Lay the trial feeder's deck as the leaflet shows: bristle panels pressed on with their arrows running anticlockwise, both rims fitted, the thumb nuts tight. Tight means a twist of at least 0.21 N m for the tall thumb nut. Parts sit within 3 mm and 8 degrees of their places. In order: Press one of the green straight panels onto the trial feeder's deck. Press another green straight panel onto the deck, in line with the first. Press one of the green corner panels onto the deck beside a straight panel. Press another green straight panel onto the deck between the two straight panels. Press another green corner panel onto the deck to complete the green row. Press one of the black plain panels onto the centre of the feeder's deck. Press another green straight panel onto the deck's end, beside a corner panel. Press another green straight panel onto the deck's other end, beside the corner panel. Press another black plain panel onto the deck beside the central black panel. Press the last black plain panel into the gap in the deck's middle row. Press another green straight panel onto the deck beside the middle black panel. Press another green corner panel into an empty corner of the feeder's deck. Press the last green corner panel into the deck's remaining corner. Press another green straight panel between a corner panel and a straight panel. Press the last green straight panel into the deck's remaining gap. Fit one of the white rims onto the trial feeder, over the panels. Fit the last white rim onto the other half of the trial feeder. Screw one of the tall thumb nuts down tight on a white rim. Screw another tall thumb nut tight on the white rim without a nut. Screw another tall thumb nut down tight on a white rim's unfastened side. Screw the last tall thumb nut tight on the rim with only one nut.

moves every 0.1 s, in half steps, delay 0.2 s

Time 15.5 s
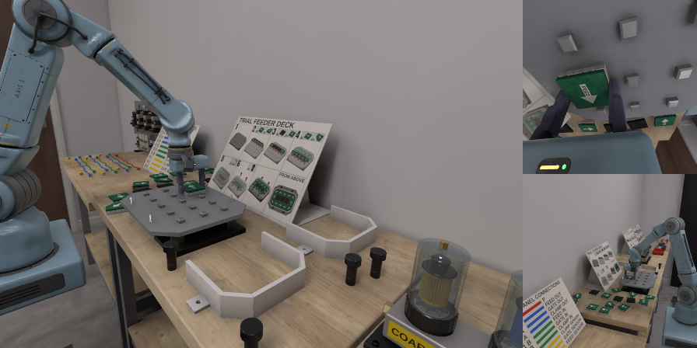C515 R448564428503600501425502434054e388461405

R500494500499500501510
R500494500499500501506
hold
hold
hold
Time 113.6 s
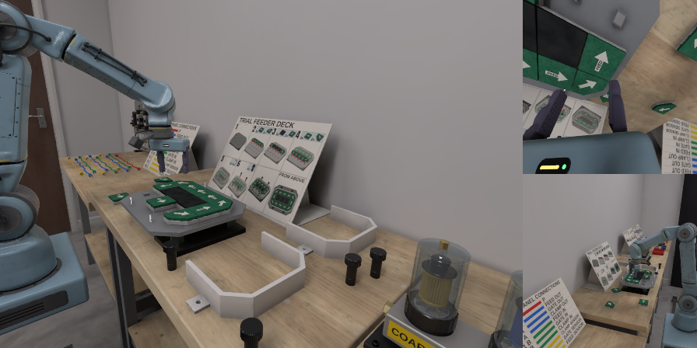C515 R429552441502600499401502514063e365467404

R445524604501456501500
R443526605501456501500
R445528604501458501500
R446532602500458500500
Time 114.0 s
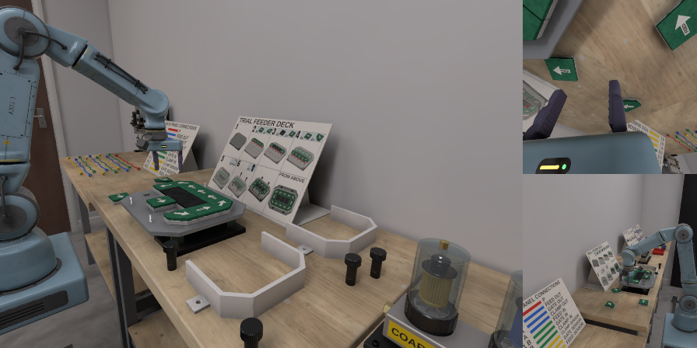C515 R415558466501600500403501476063e367469413

R446538600500460500500
R448542598501460501500
R455544583501466501500
R472540555501478501500
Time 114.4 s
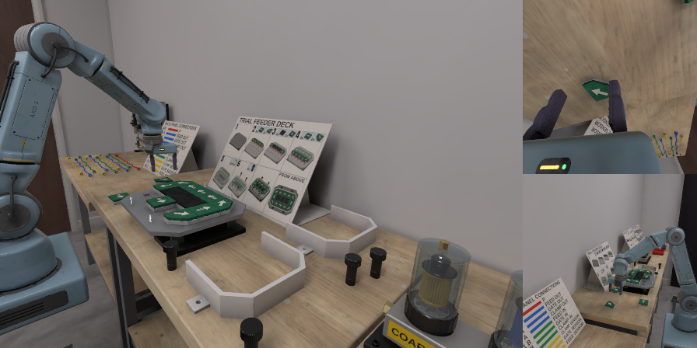C515 R405565486501600500413500450063e371472423

R484530529501488501500
R496514510
hold
hold
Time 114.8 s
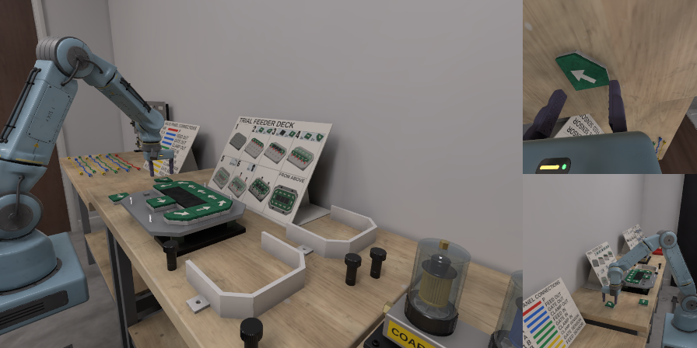C515 R399572497500600500422500438063e374476433

hold
R503514500
R504528499499498499500
R503530497
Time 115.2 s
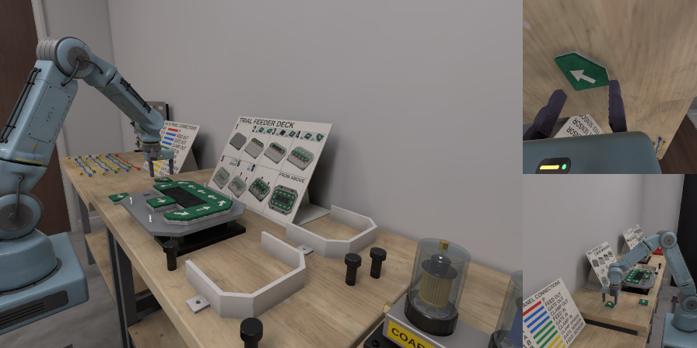C515 R399572497500600500422500438063e374476434

R501522499
R501512499
R500506500500500500460
R500500500501500499460
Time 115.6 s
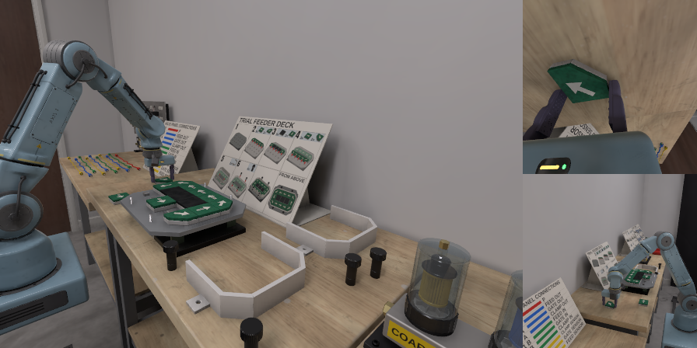C515 R400578496500600500422500437063e376478436

R501500501500500500460
R501500501500500500490
R501500501500500500490
R500500500500500500490
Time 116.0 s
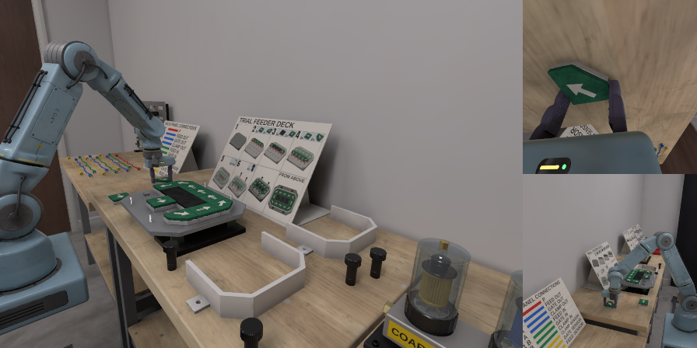C515 R400578497501600500422500437054e376478437

hold
hold
hold
R504482485500510500500
R510462465500524500500
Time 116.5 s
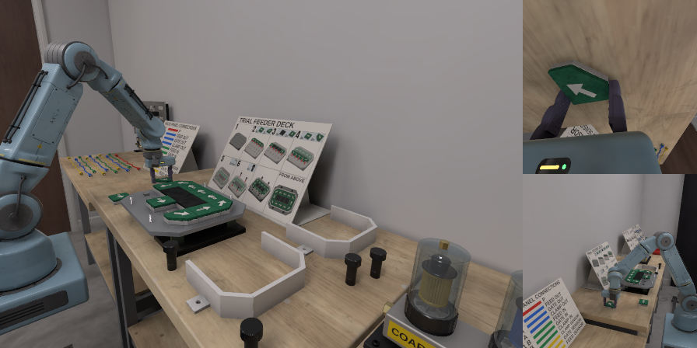C515 R400579497501600500422500437054e376478437

R521448435500542500500
R530442413500560500500
R531442400500568500500
R533448399499570499500
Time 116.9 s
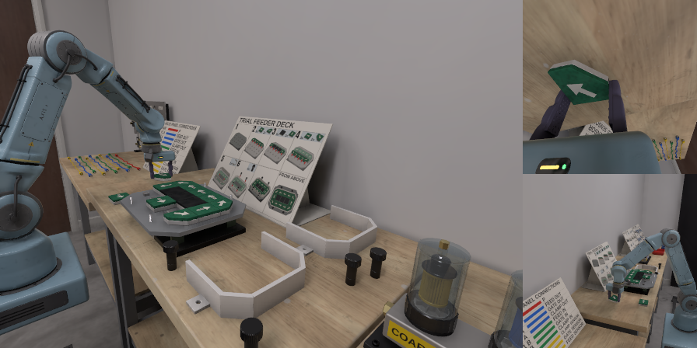C515 R403570486501600500409501458054e373474429

R534454397497570500500
R533456396497570500500
R534460392499572499500
R534468394499572499500
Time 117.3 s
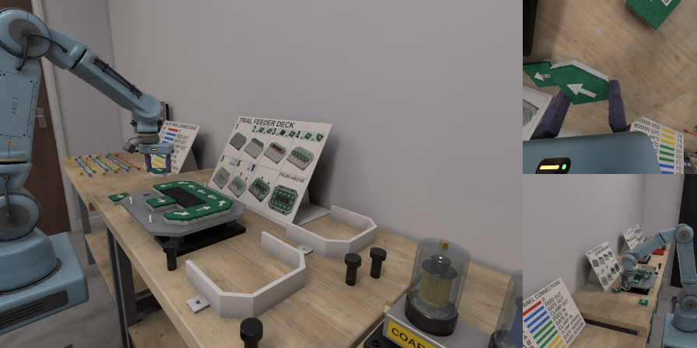C515 R411559464501600500401501510054e365468412

R535480393499574501500
R534496397499570501500
R525516423499552499500
R513532456499530499500
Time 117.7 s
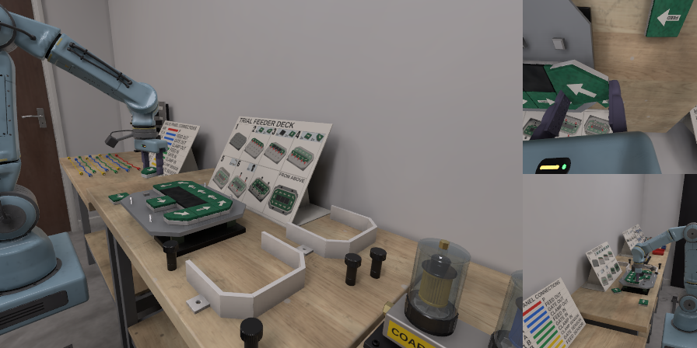C515 R418553440500600500421500561054e358466401

R507526482497514500500
hold
hold
hold
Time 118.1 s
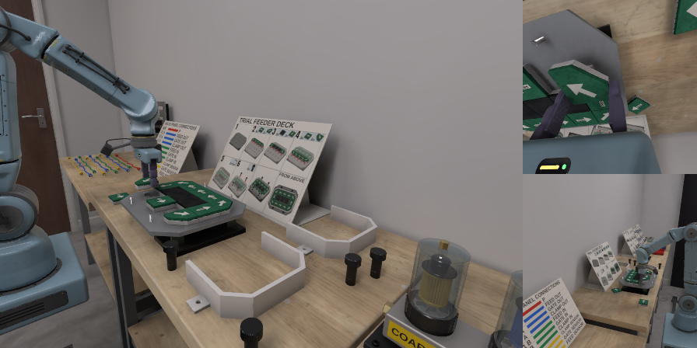C515 R421558431500600499435501576054e358466399

R499504501
R497508503503500500500
R499514501
R500518500
R500522500
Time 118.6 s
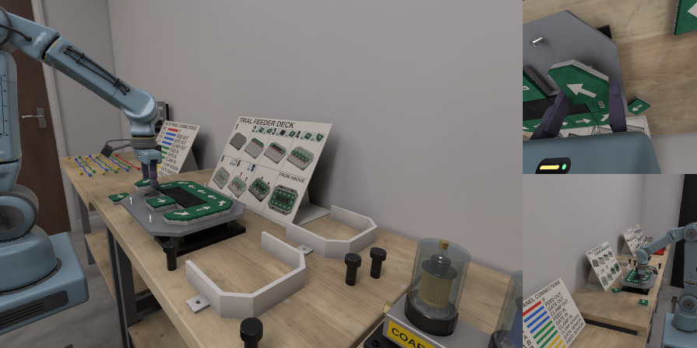C515 R420559432500600500435500576054e359466400

R500522500
R500528500
R499534501
R500526500
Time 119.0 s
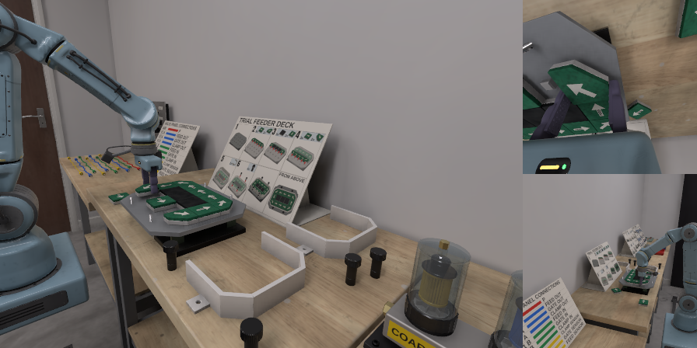C515 R421564432500600500435501576054e361466402

R499522501
R499508501
R499494501
R499492501
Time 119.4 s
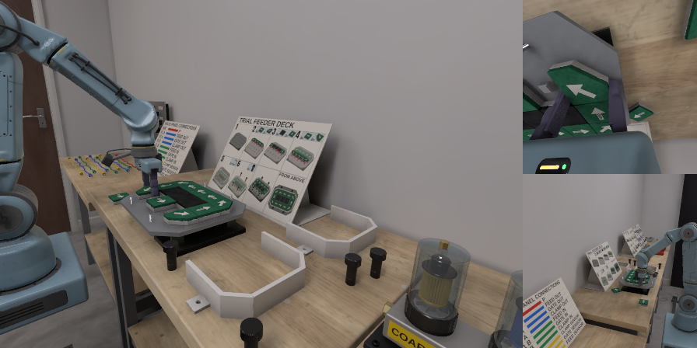C515 R421565432502600499435502576054e361466402

R499490501
hold
hold
R499492501501500501510
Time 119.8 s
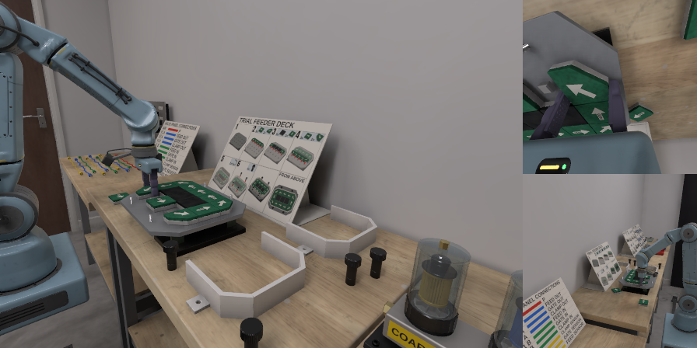C515 R421564432501600499435501576054e361467401

R499492501501500501506
hold
hold
R500498500
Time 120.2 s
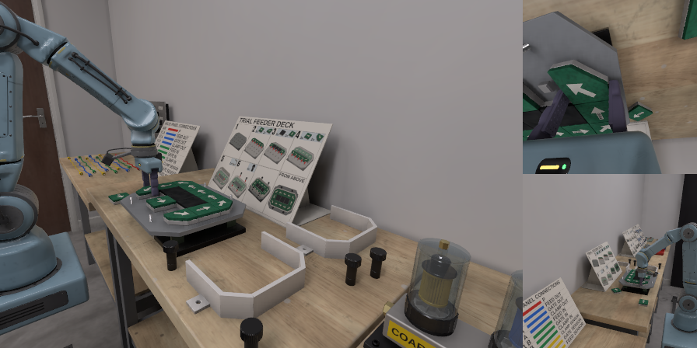C515 R421564432501600499435501576060e361466401

R499492501
R497478503
R499458504
R477452522
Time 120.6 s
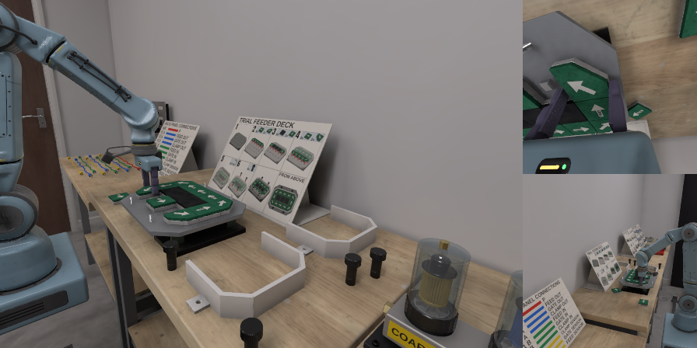C515 R420563432500600500435500576060e360466401

R441460554500498500500
R413484574500496500503
R400514572500496500500
R399544562500494500500
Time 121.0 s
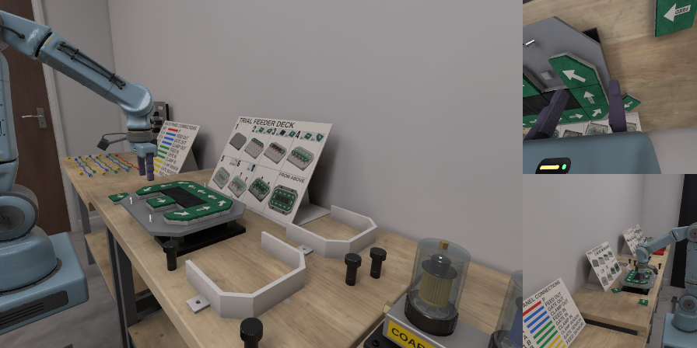C515 R414554438501600500435500576060e354466397

R406564552501494501500
R420572538501496501500
R446564522501496501500
R470544512
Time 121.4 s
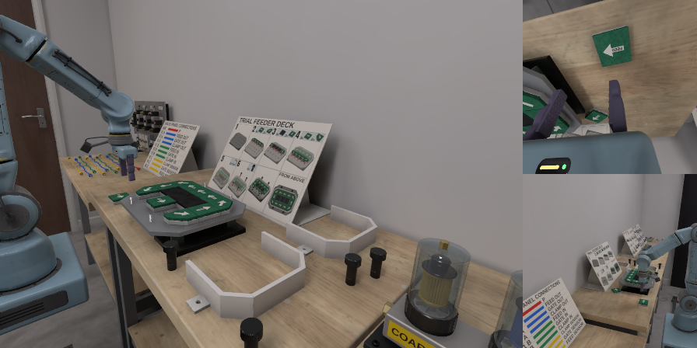C515 R391563453501600500432500573063e352466399

R489520505
R497504500500500500500
hold
hold
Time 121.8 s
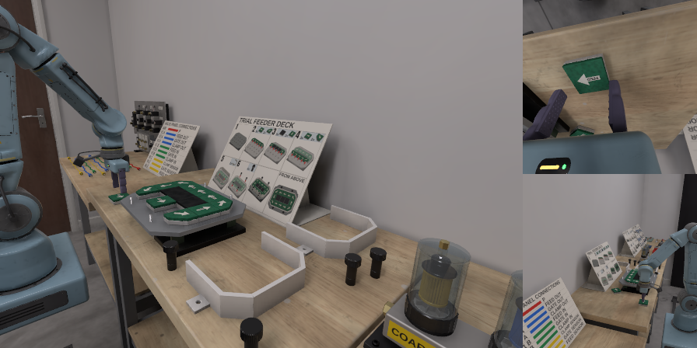C515 R385571455500600501430500572063e354466402

R501518499
R503532497499502501500
R503532500
R501524499
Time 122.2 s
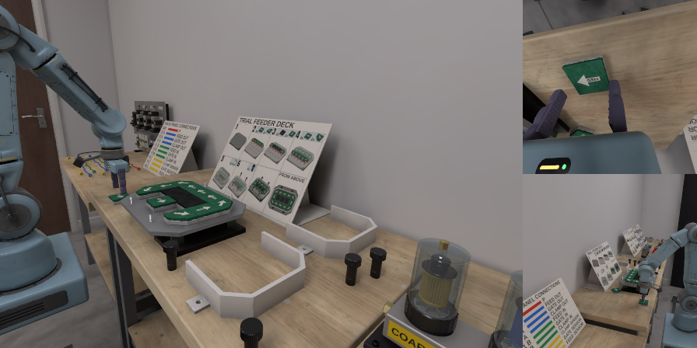C515 R385572455500600500430500572063e355466403

R500512500
R500504500500500500460
R500500500500500500460
R501500499500500500460
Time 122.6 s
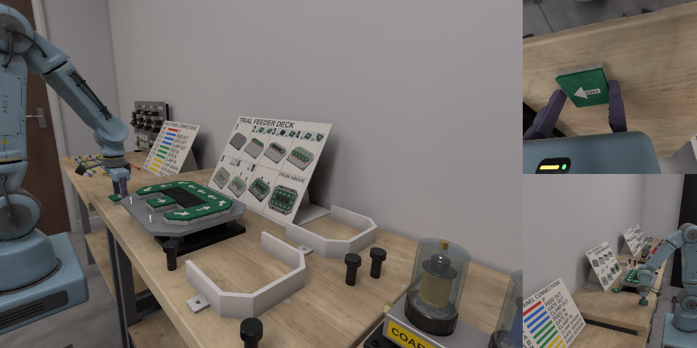C515 R385578455500600500431500572063e358467407

R501500499500500500490
R501500499500500500490
R500500500500500500490
hold
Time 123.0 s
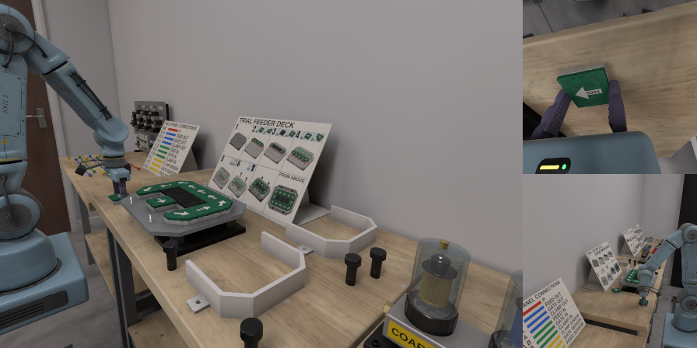C515 R385578455500600500431500572054e358467407

hold
hold
R501480499
R506458494
R520432483
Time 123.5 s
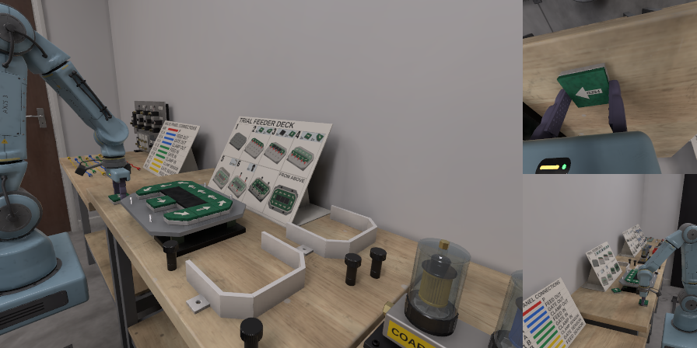C515 R385578455500600500431500572054e358467407

R536420471
R552424455500502500500
R566434444
R574450436499504501500
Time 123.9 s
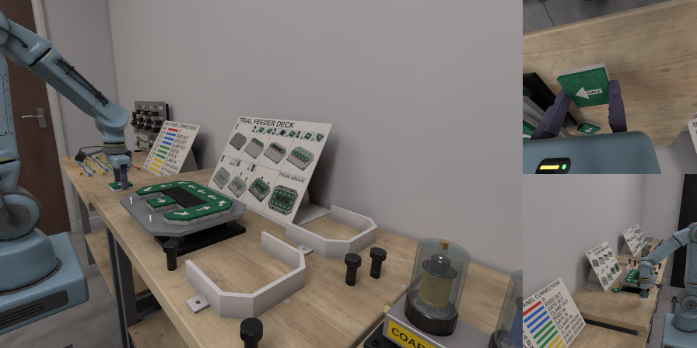C515 R390564451500600500431500572054e351466398

R579462432
R582476432
R584486429499504499500
R586500428
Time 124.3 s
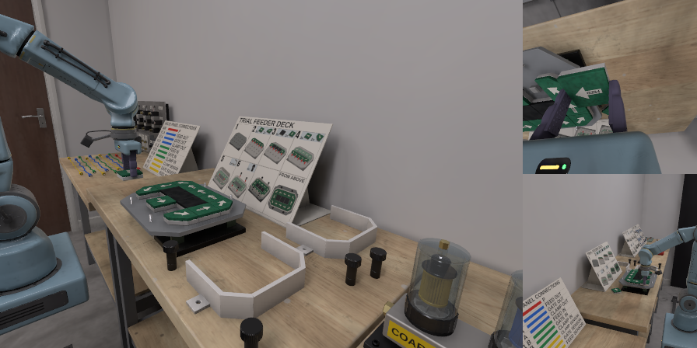C515 R405553438499600500433500574054e349466392

R577514433
R556526451500502500500
R531528475
R513518490499502499500
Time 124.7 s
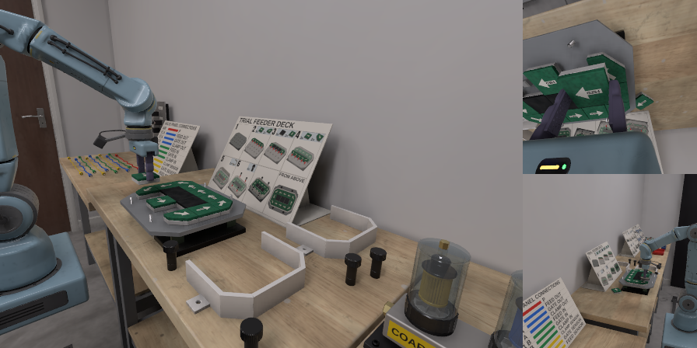C515 R425553421499600499434500575054e357466397

R504508496
hold
hold
R500506500
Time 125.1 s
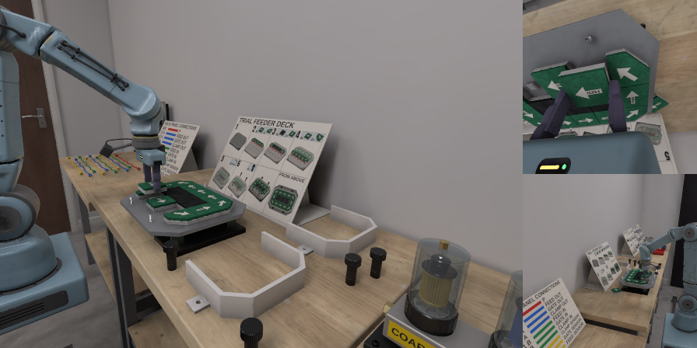C515 R427556419499600499435500576054e360466398

R499514499499498501500
R499518499
R500520500500500500500
R500516500
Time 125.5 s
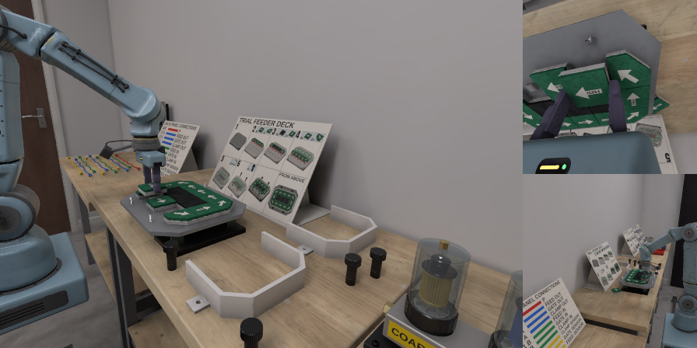C515 R427558419499600499435501576054e360466399

R501508501
hold
R500502500500500500510
R500500500500500500506
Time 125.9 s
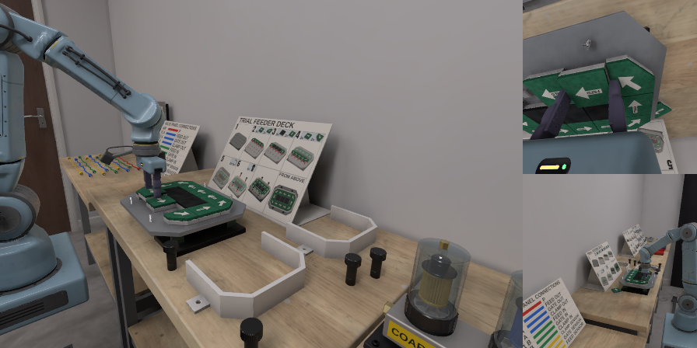C515 R427561419499600499435500576054e362466400

R500500500
hold
hold
R499496501
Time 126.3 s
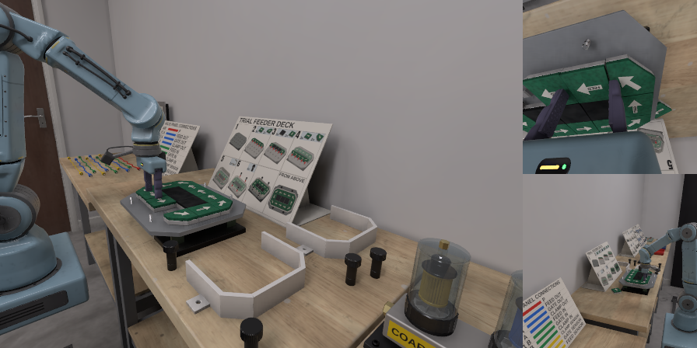C515 R427561419499600499435500576060e362466400

R497492503
R497488503
R501488499500500500460
R513494485
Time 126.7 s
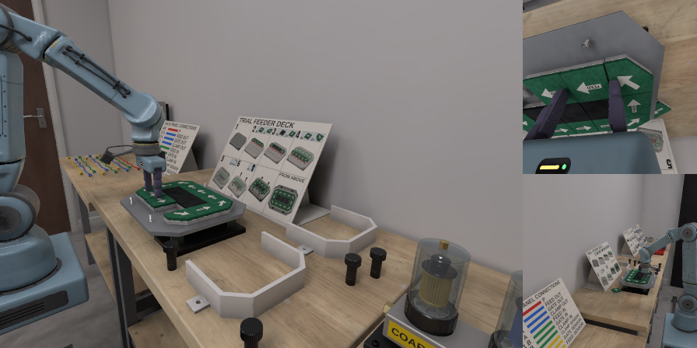C515 R427560419499600499435500576060e361466399

R522500473
R516506482
R506510494
R500518500
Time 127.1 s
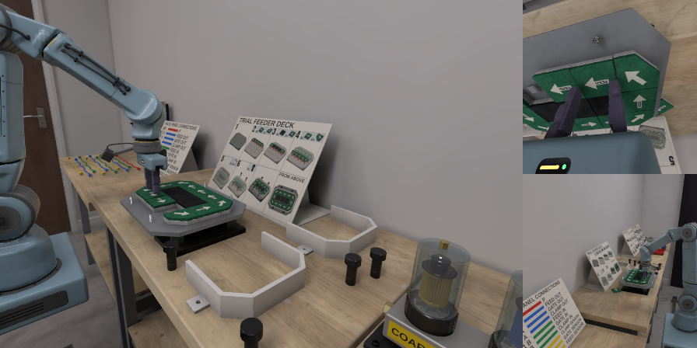C515 R430559416499600499435500576033e362466399

R500526500
R500526500
R499532499
R500534500
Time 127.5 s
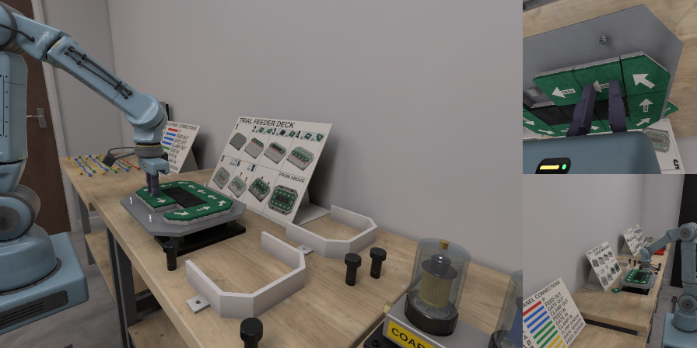C515 R430561416500600499435501576020e364467400

R500530500
R500508500
R500488500
R500482500
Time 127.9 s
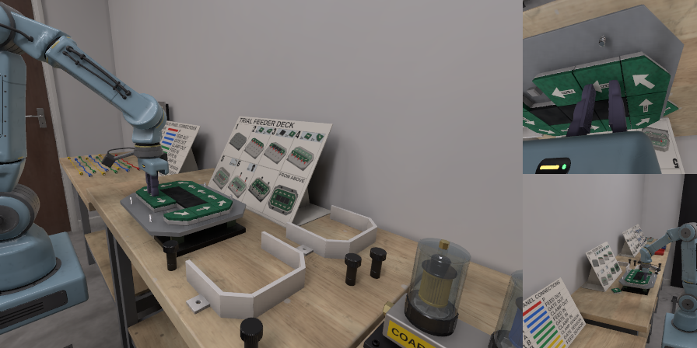C515 R430561416500600499435501576020e364467400

hold
hold
hold
R501476510500496500500
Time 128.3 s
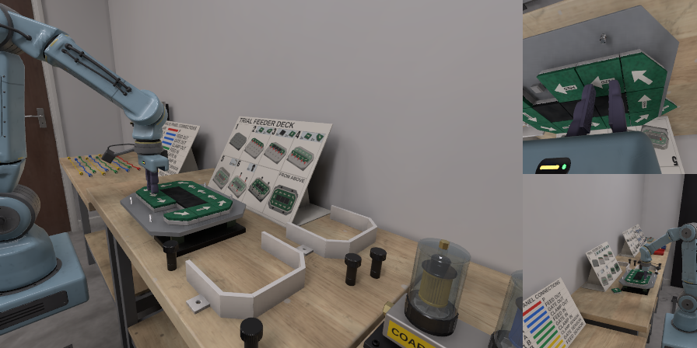C515 R430559416499600499435500576020e363467400

R504454524500490500500
R508452562500476500500
R514466601501462501540
R517490620501456501540
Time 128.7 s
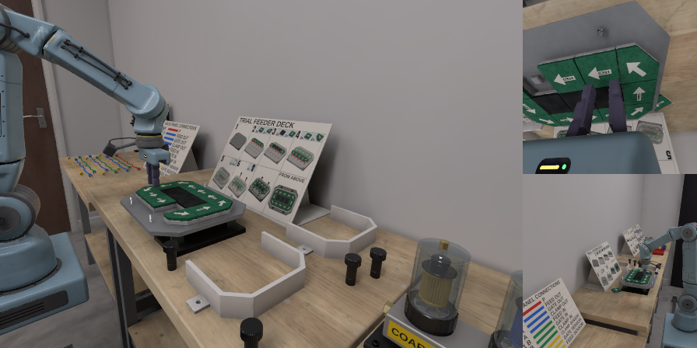C515 R430554418499600499432501573020e361466399

R517510620503454500540
R515528622501454499537
R515544619501456499500
R515562611503458500500
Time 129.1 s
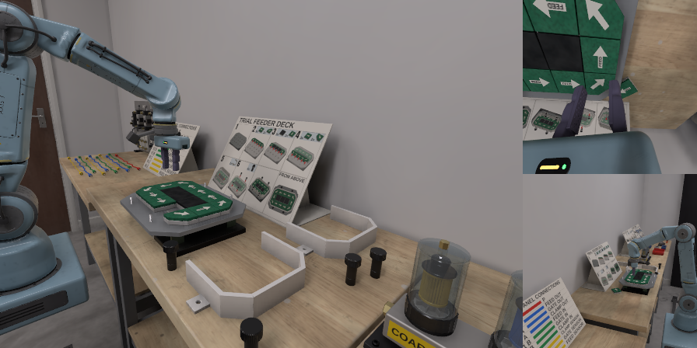C515 R434550442499600499413500548039e368468407

R514574595503464500500e551532573
R508572565501476499500
R502560534501488499500
R503534509
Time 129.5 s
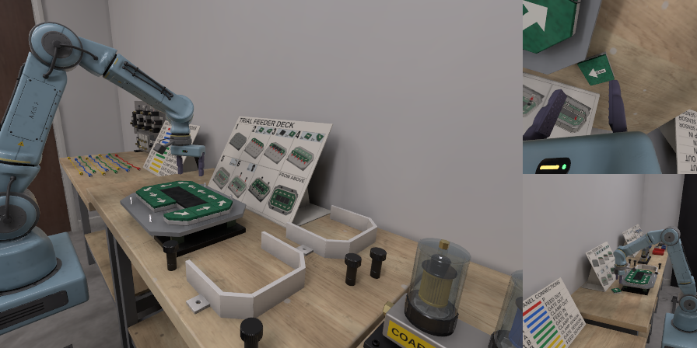C515 R437564468500600499401500517064e381475426

R503512500
R501502499500500500500
R500500500
hold
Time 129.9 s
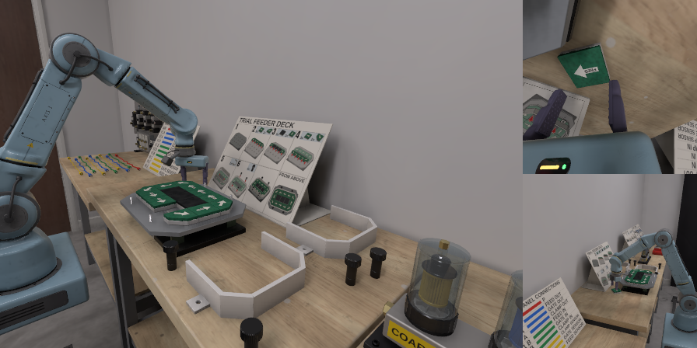C515 R437571471500600500401500514064e383477428

R499502499
R500518500
R500534500
R500534500
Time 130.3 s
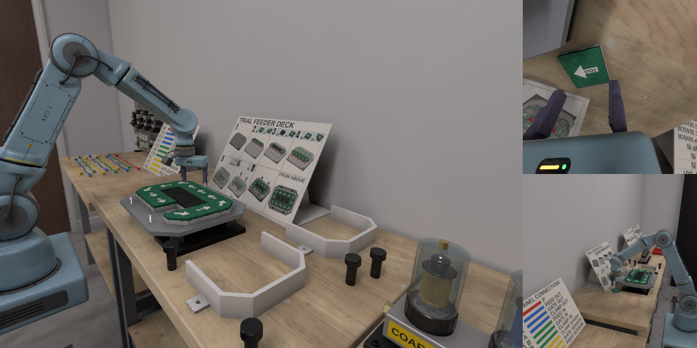C515 R437571471500600500401500513064e383477428

R501524499
R501512499
R500504500501500499460
R500502500501500499460
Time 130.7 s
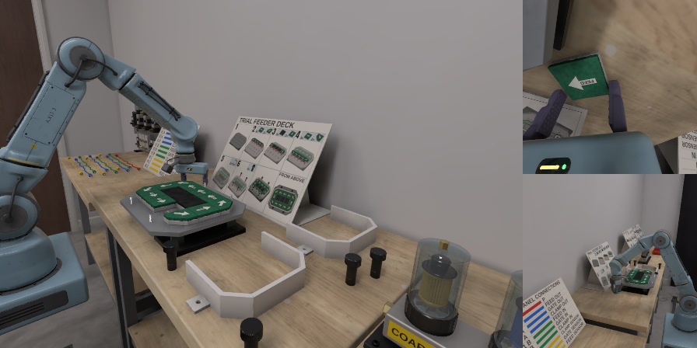C515 R437577471500600500401500514064e386478430

R503500500500500500460
R503500500500500500460
R500500500500500500490
R500500500500500500490
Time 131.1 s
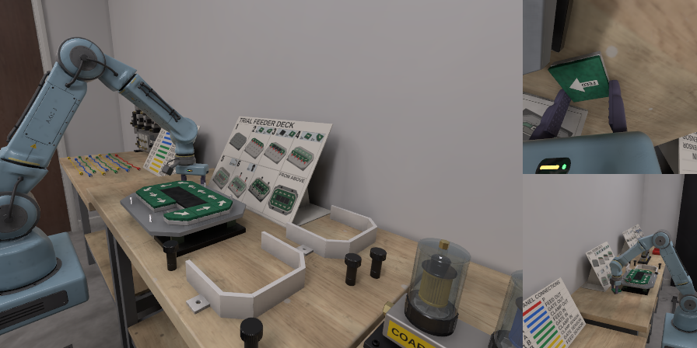C515 R438578471500600500401500514055e386479430

R500500500500500500490
hold
hold
hold
R500480500
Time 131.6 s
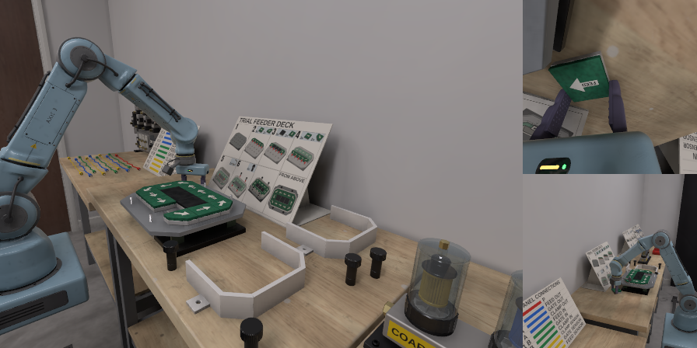C515 R438578471500600500401500514054e386479430

R499454501
R496424504
R493406504499502501500
R485404484499512501500
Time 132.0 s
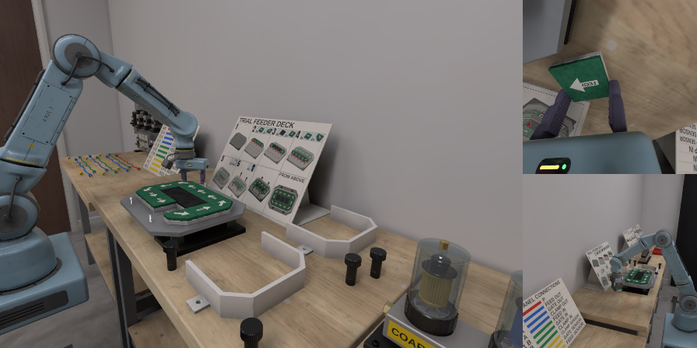C515 R437571471500600500401500514054e384477428

R482422456500524500500
R493450424500530500500
R507472398500534500500
R519488390500532500500
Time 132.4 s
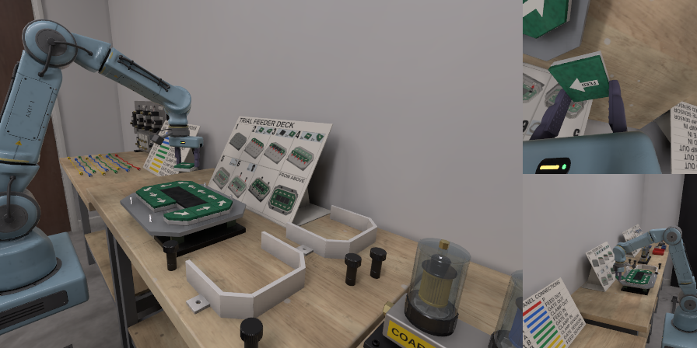C515 R434552464501600500403500526054e376472420

R523496386500532500500
R524502387499530501500
R524504387499530501500
R526508389500530500500
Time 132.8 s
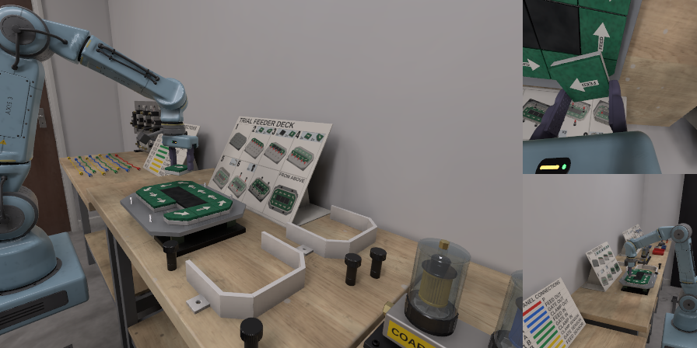C515 R438550440500600501413500549054e370469409

R527510390499528499500
R528514389499528499500
R527520399500526500500
R519520422500520500500
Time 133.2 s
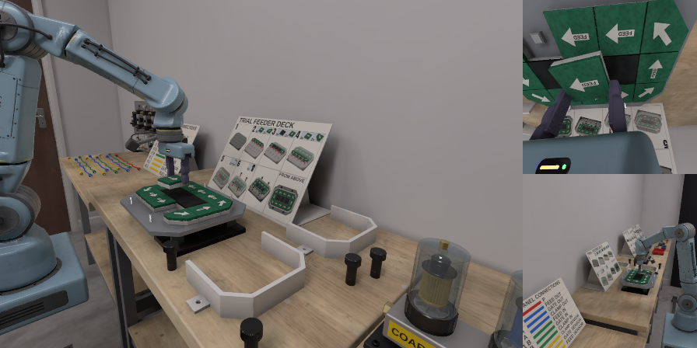C515 R444552415500600500426500567054e370468404

R513518448500514500500
R507510476
R503504492
hold
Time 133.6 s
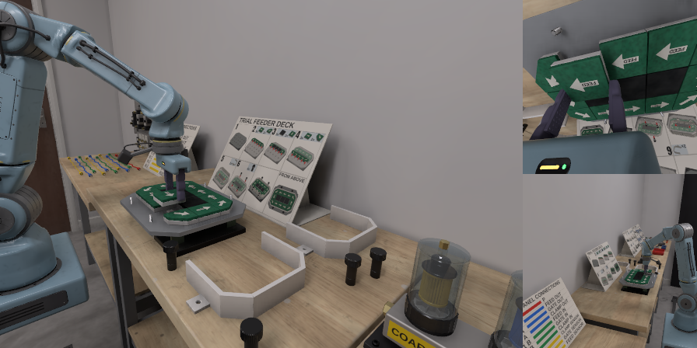C515 R448556400500600501436499577054e375469402

hold
R499506501497500500500
R499514501
R500520500
R500520500
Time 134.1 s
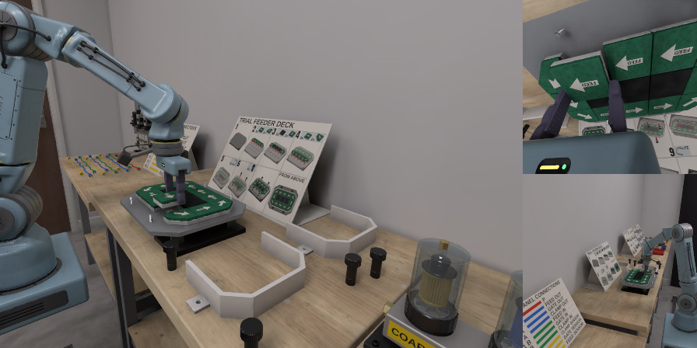C515 R448556400500600500436500576054e375469402

R500514500
R500508500
hold
R500500500500500500510
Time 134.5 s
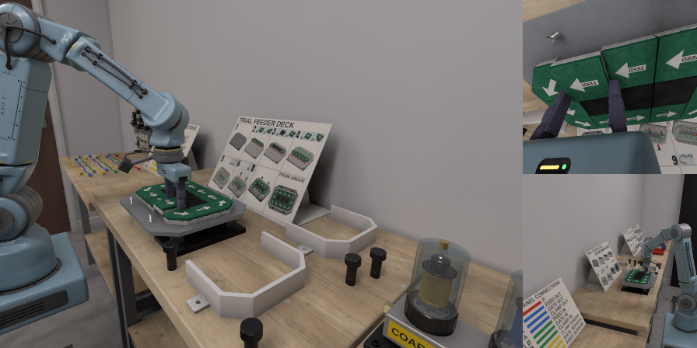C515 R448561400500600500436500576054e378470403

R500500500500500500506
hold
hold
hold
